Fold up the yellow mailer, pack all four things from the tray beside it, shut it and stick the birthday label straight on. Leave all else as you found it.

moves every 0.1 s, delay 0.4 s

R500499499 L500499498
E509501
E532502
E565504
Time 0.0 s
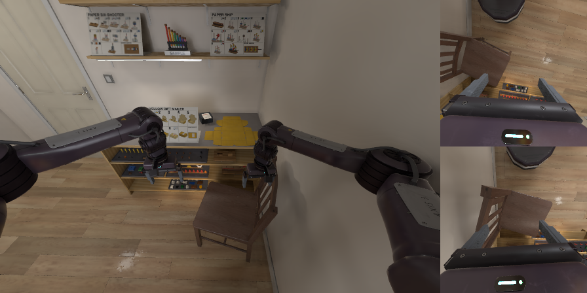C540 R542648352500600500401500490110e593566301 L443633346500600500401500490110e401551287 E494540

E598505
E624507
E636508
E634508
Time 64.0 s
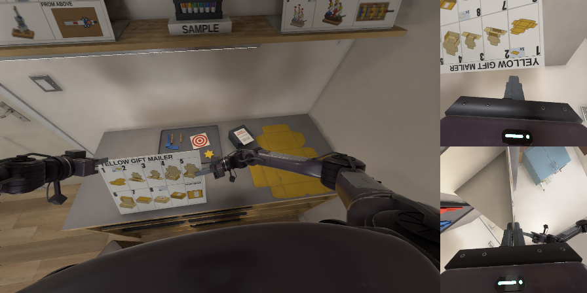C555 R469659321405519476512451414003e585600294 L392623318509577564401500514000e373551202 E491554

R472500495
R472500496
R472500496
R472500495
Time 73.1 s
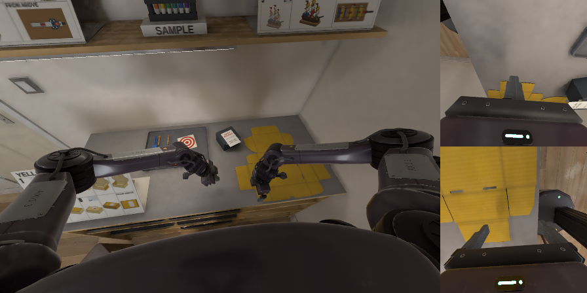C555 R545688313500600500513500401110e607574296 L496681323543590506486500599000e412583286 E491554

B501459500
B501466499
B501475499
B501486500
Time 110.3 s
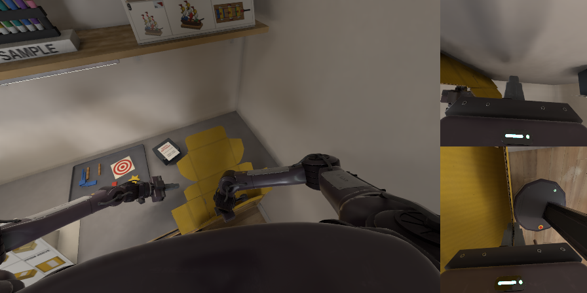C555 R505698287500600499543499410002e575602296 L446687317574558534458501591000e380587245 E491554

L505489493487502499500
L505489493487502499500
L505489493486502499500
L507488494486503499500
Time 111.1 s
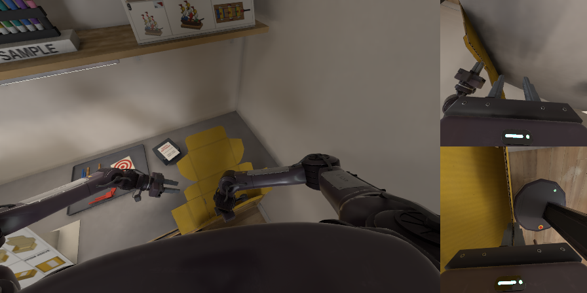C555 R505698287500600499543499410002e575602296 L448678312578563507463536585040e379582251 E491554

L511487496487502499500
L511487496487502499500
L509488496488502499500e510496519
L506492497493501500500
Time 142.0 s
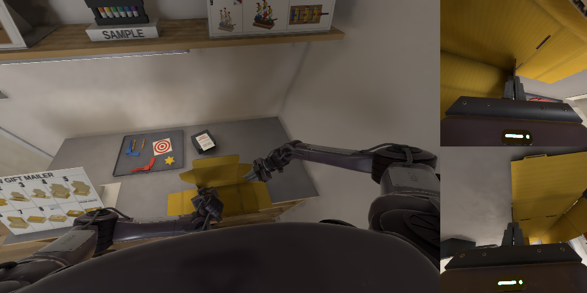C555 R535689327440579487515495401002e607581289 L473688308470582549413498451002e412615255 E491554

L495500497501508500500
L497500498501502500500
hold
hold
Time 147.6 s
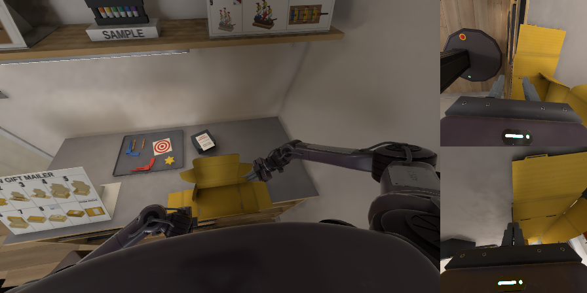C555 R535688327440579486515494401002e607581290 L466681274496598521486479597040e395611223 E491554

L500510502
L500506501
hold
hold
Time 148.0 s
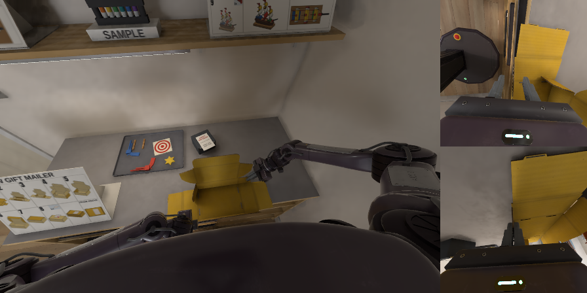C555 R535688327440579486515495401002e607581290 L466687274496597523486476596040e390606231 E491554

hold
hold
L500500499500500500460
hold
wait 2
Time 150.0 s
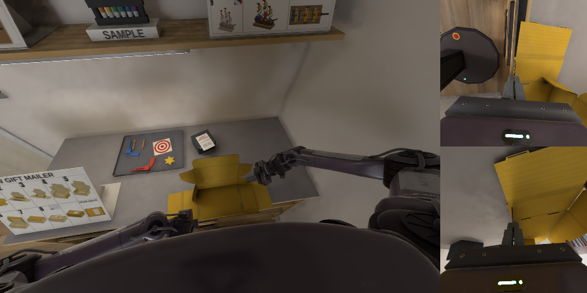C555 R535688325440580499495495400002e613580282 L466689275497597523486477596002e390606232 E491554

R498498494500517499500
R497499494500517499500
R497499495501517499500
R497499495501517499500
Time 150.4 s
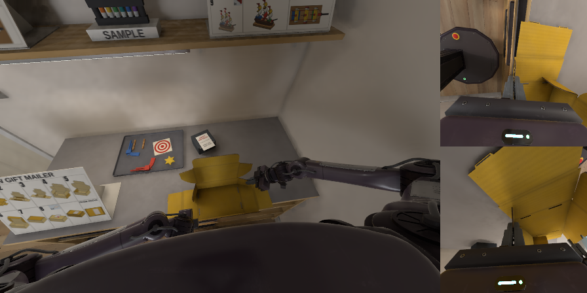C555 R534688322442580515469496405002e617580276 L466689275496597523485477596002e390606232 E491554

R497499496501517499500
R496499496501518499500
R495499496501518499500e497507500
R495499496501518499500
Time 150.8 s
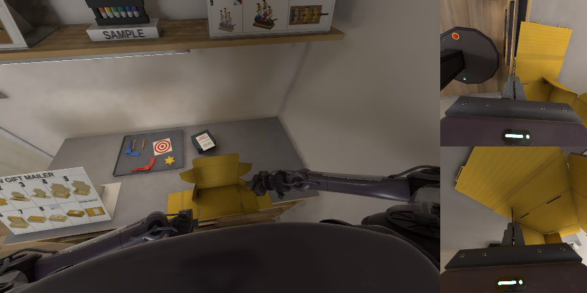C555 R533688320448581527449496414002e618580273 L466689275496597523485476596002e390606233 E491554

R495499497501517499500
R495499497501517499500
R495499498501518499500
R495499498501518499500
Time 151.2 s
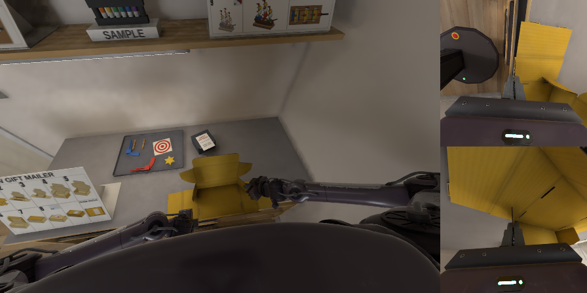C555 R531688317458582539428497431002e617583272 L466688275496597523485476596002e390606233 E491554

R495499499502517499500
R495499500502518499500
R495500500501518499500
R495500500501518499500
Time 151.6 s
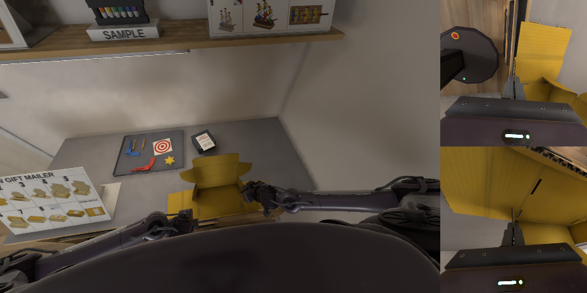C555 R528688315473583550411498454002e614590271 L466688275496597524485476596002e390606233 E491554

R495500501502518499500e481519506
R495500502502518499500e479518508
R495499503501518499500e477517509
R495499503501518499500
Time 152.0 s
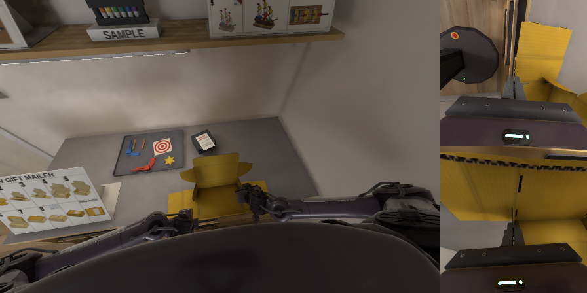C555 R526688314486583554403500475002e609596271 L466688276496597524485476596002e390606233 E491554

R495499503502518499500
R496500504502518499500
R495500505502518498500
R495500505502518498500
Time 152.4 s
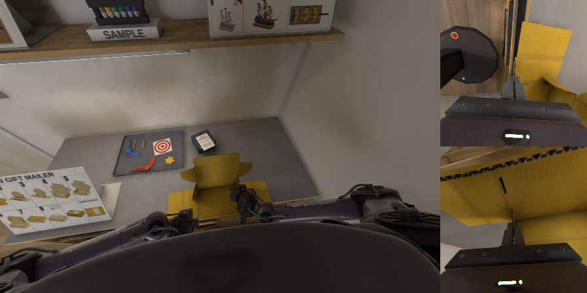C555 R523688314501583556400501501002e601604273 L466688276496597524485476596002e391606233 E491554

R496499505502516499500
R497499506502514499500
R498500506502514499500
R498500506502514499500
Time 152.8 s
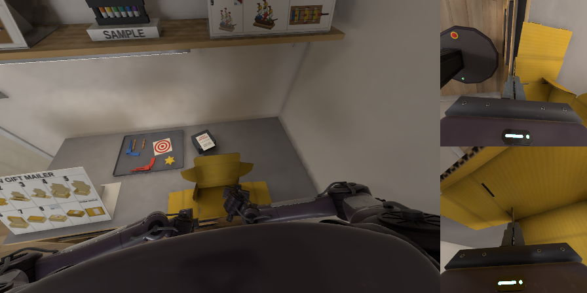C555 R520688314519583553405503530002e587611279 L466688276497597524485476596002e390606233 E491554

R498500507502514499500
R498499507502513499500
R500499505502508499500
R501499504502503499500
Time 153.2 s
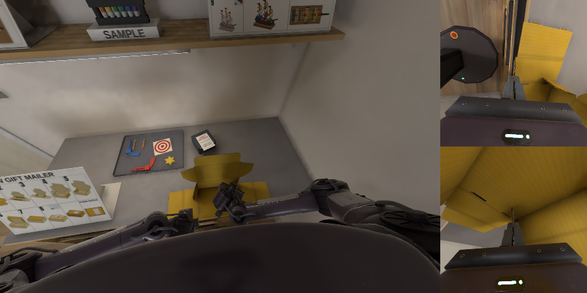C555 R518688315530582548412504548002e581613281 L466688276497597524485475596002e391606233 E491554

hold
hold
R503500504
hold
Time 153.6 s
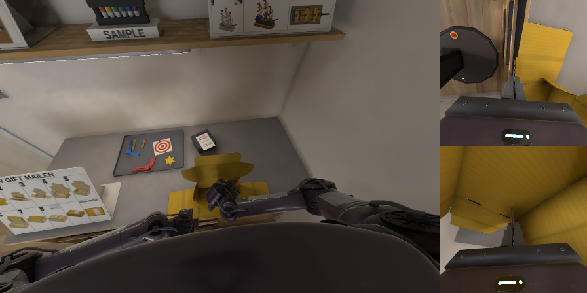C555 R517688316539582542422505563002e575615282 L467688276497597524485475596002e391606233 E491554

R503500504502498500500
R504499502502492500500
R506499501503486500500
R508499500502483500500
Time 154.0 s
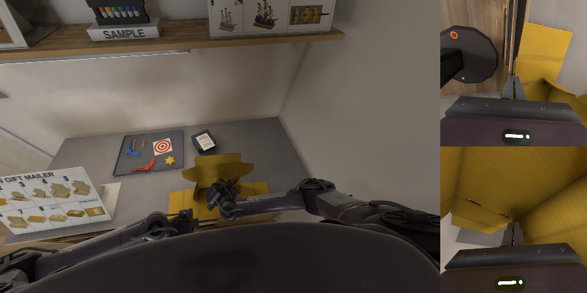C555 R517688316539582541423505563002e574615282 L466688276497597524485475596002e390605233 E491554

R509500500502483501500
R508500501502483501500
R508499501502483500500
R508499501502482500500
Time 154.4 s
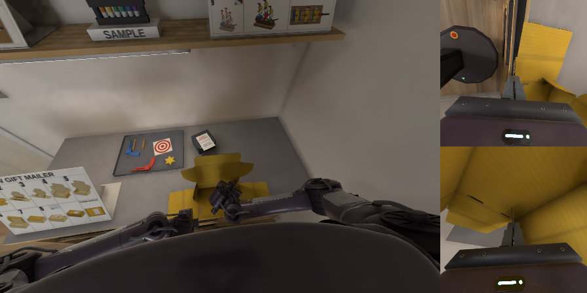C555 R518688315532582547414504552002e578613281 L467688276497597524485475596002e391605233 E491554

R507500501502482501500
R507500502502483501500
R507500503502484501500
R508500503502485501500
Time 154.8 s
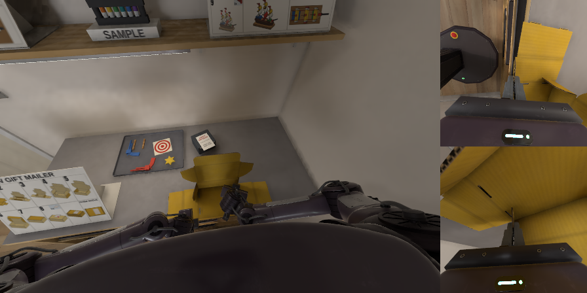C555 R521687314516583554403503524002e591609277 L466688276497597524485476596002e390605233 E491554

R507500503502485501500
R505499503502491500500
R502499502
hold
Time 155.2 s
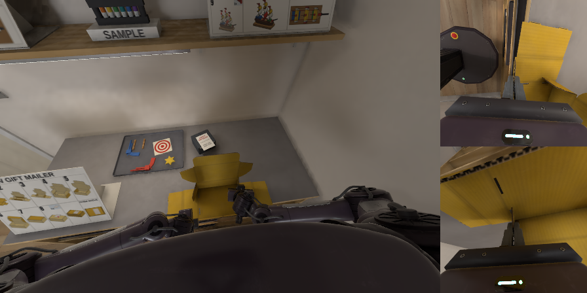C555 R524688314500583556400501500002e602604271 L466688276496597524485476596002e390606233 E491554

hold
R501500503501500500540
R501500503501500500540
R501499502502500500540
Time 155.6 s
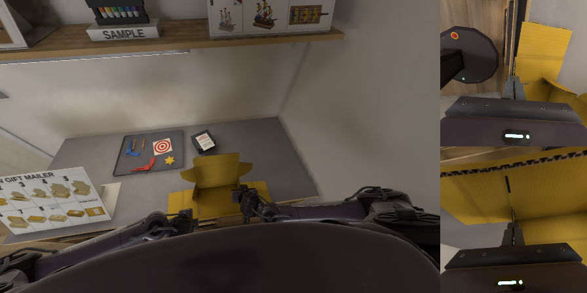C555 R525688314495583556400500492002e605602270 L466688276496597524485476596002e390606233 E491554

R501499502502500500540
R499500500501500500535
hold
hold
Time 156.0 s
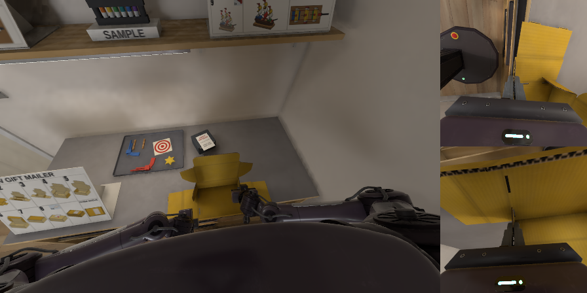C555 R525688314495583556400500491003e605602270 L466688276496597524485476596002e390606233 E491554

hold
hold
hold
hold
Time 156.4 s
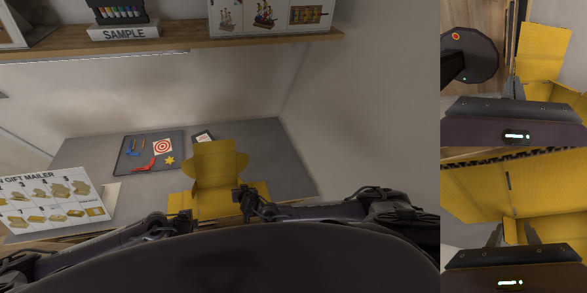C555 R525688315495582557400500492045e605602271 L466688275497597523486477596002e390606233 E491554

hold
R500500499
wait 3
R501490493
R502480487
R502477484e505491506
R502479484500499499500
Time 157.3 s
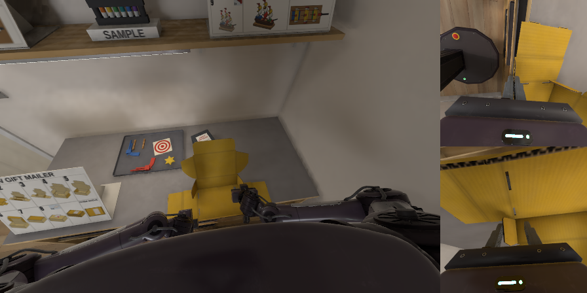C555 R525688315495582557400500492045e605602271 L466688275497597523486477596002e390606233 E491554

R502486487499494497500
R502494490499489495500
R503497492499487494500
R503497492498486494500
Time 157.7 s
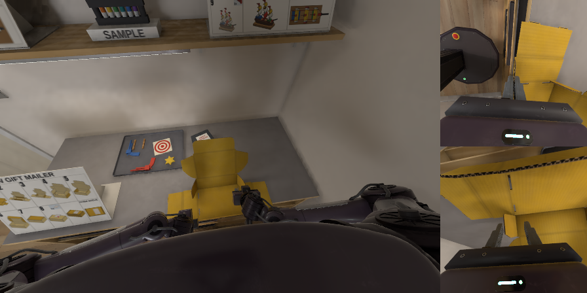C555 R526680310495582557400500491045e607599272 L466688275497597523485476596002e390606233 E491554

R504498493498486493500
R503498492498486493500
R503497492498486494500
R504497492498486494500
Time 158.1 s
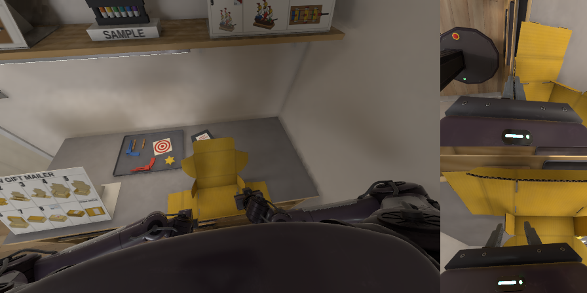C555 R527677305492584554404509472045e611594272 L466688275497597523486477596002e390606233 E491554

R504497492497486494500
R504497492497486494500
R504497492498486494500
R503497492498486494500
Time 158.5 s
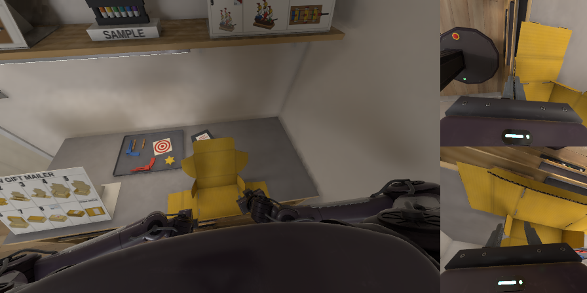C555 R529676302490587549414517452045e614590271 L466688275497597523486477596002e390606233 E491554

R504498492498487494500
R505498492498487493495
R504499491498486493500
R504501491498486494500e501494504
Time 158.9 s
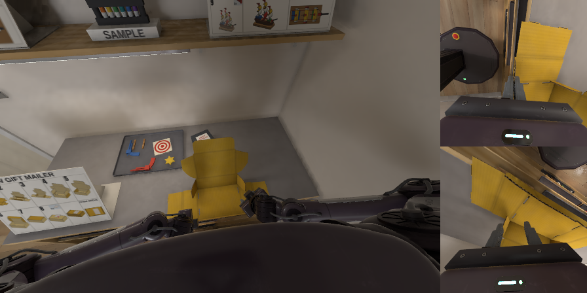C555 R530675299488589543428522434045e617585269 L466688275497597523486477596002e390606233 E491554

R505503490498486494505
R505503490498486494500
R505503489498487494500
R505503489498487494500
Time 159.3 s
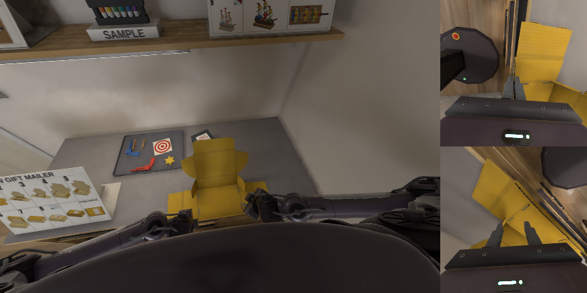C555 R532675296488592538446526420040e618583270 L466688275497597523486477596002e390606233 E491554

R505503489498486493500
R505502489498486493500
R505502490498486494500
R506502490498486494500
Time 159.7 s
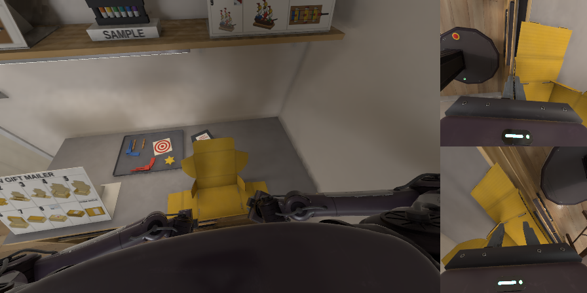C555 R534676292489594534464528411040e619581270 L466688275497597523486477596002e390606233 E491554

R506502490497486493500
R505503490498487493500
R505503490498487494500
R506502490498487494500
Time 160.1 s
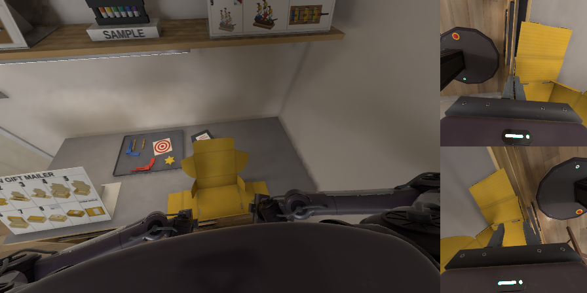C555 R537677288492596528490527404040e619581271 L466688275497597523486477596002e390606233 E491554

R504501494499492496500
hold
hold
hold
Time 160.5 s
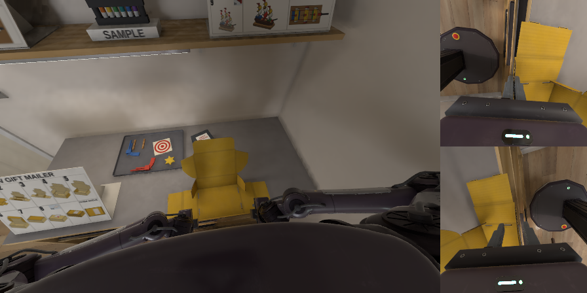C555 R539678284496597524512524404040e618582272 L466688275497597523486477596002e390606233 E491554

R498510500
R497520502
R498518502
R499512502
R499510501
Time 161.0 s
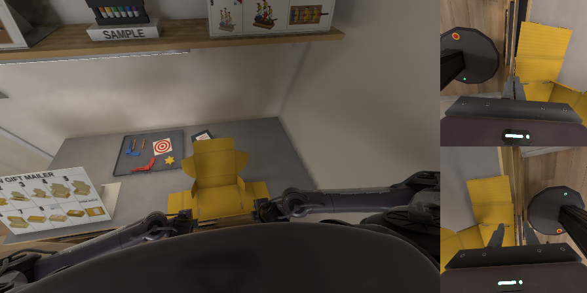C555 R540678284497597523515524404040e618582272 L466688275497597523486477596002e390606233 E491554

R500510501
R500506501
hold
hold
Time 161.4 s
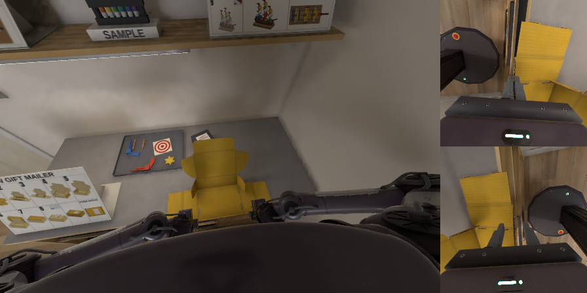C555 R539686285497597523515523404040e616585273 L466688275497597523486477596002e390606232 E491554

hold
R500499499500500500460
hold
hold
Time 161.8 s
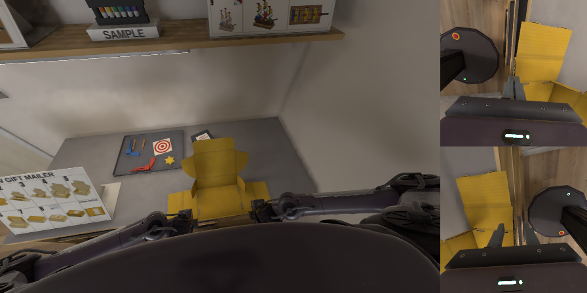C555 R539689286497597523515523404040e615586273 L466688275497597523486477596002e390606233 E491554

hold
hold
hold
hold
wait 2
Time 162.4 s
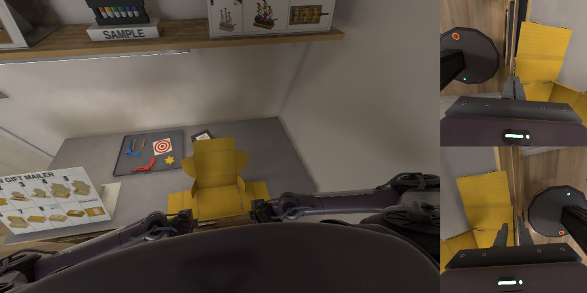C555 R539689286497597523515523404017e615586273 L466688275497597523486477596002e390606233 E491554

hold
L500500502500507502500
L499500504500514503500
L499500505499516504500
L500499505499517504500
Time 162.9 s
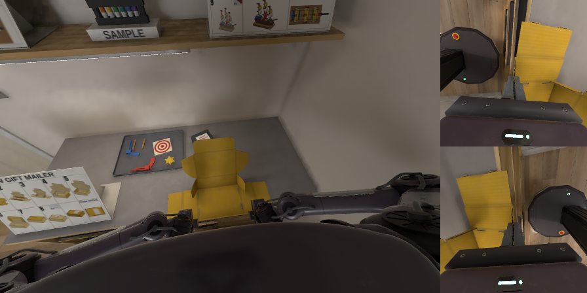C555 R539689286497597523514523404002e615586273 L466688275497597523486477596002e390606233 E491554

L500499505500517504500
L501499505500517504500
L501499505499517504500
L502499505499517504500
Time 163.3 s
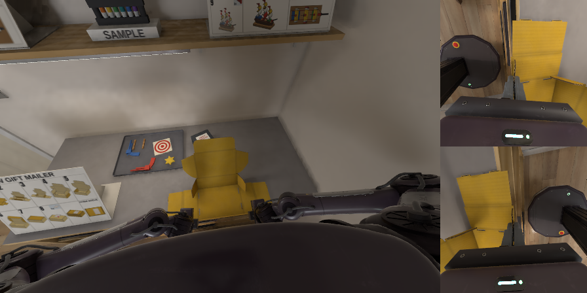C555 R539689286497597523515523404002e615586273 L466688277497597523506477597002e391606236 E491554

L502499504500516504500
L502499504500516504500
L503499504499517504500
L503499504499517504500
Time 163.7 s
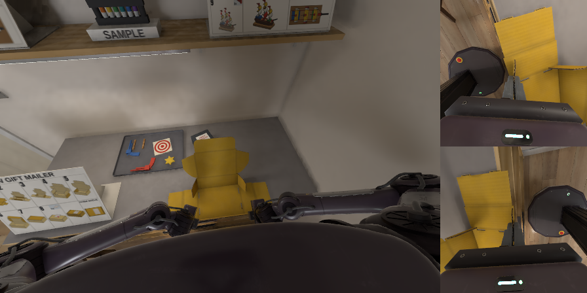C555 R539689285497597523515523404002e615586273 L466687280497597523532479592002e392606240 E491554

L504499504500516504500
R499500499 L504499503500516504500
L505499503500516504500
R499500499500499500500 L505499503499516504500
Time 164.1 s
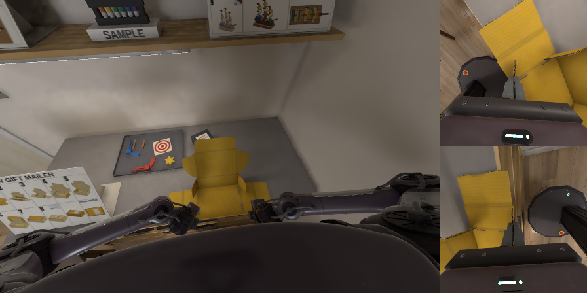C555 R539689285497597523515523404002e615586273 L467687282497597523556483581002e393606244 E491554

R499500500500495500500 L506499502499516504500
R498499502500491498500 L506500502500516504500
R498499502501489498500 L506500502500516504500
R498499502501489498500e497498507 L506499503499516504500e507498515
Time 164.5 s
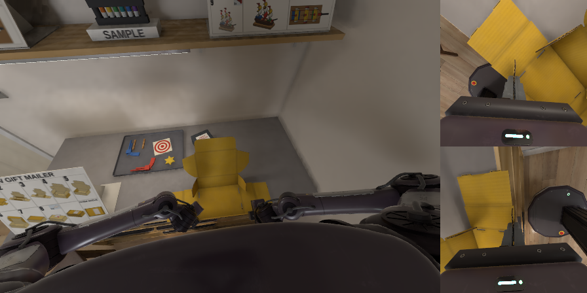C555 R539689285497597523515523404002e615586273 L469687283497597523573486567002e394606248 E491554

R497499502500488498500 L506500502499516504500
R497499503500488498500 L506500501499516504500
R497499502501488498500 L507500501500516504500
R496499502501488498500 L507500501500516504500
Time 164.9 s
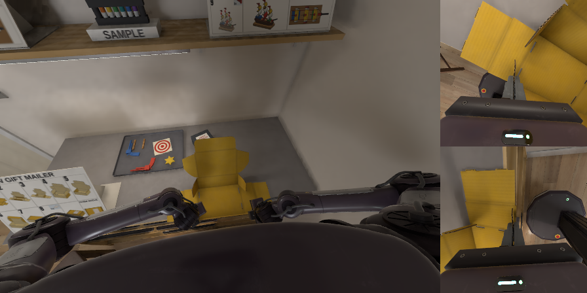C555 R539688287497597523527523407002e614586275 L471686285497597523590493544002e397605254 E491554

R496499501500488498500 L507500499499515503500
R496499501500487497500 L507500499499515503500
R495499501501486497500 L507500499500516504500
R495499501501486497500 L508499499500516504500
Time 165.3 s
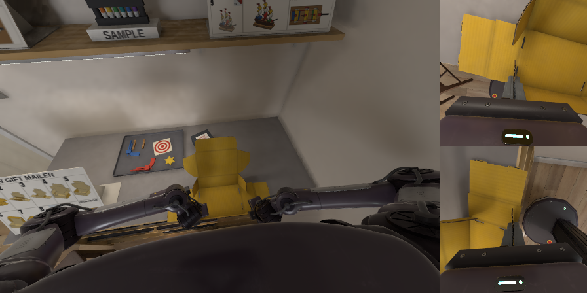C555 R539688288497597523544522413002e614585277 L473687286497597523598499519002e400605259 E491554

R495499501501486497500 L508499498499516504500
R495499501501486497500 L508500498499515504500
R494499502501485497500 L508501497499515503500
R494499502500485497500 L507500497499515503500
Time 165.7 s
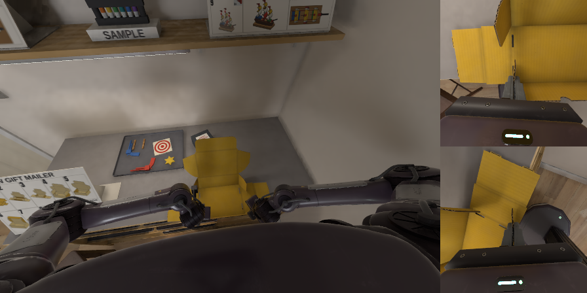C555 R538688290497597523561520424002e612585279 L476687286497597523600505494002e403604263 E491554

R494499501500487497500 L506500498499513503500
R495499500501489498500 L506500498499511503500
R494499500501489498500 L506500498500510503500
R494499500501489498500 L505501497500510502500
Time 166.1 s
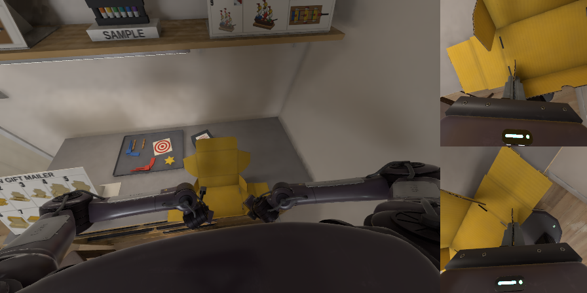C555 R536687291497597523576517437002e611585280 L478687285497597523596510472002e405603266 E491554

R494499500501489498500 L505501497499509502500
R494499500501489498500e494499509 L504500498499508502500
R494499500501489498500 L504501498499508502500
R494499500501490498500 L504501497499507502500
